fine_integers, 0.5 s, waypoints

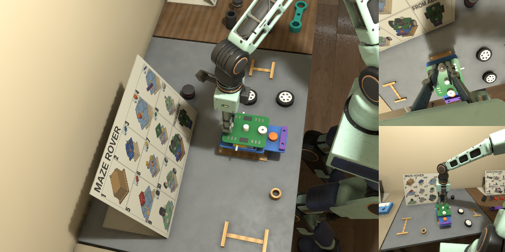R 388 167 114, 1 1 -100, 15 -99 0, 24. Base. Camera 148 757 1140, 28 -44 -85, -90 -42 -8
38815,16680,11418,-31279,-2414,-151,2409,0,0,0

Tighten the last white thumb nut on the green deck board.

38595,16721,11418,-31414,-852,-69,1985,-19,2,1
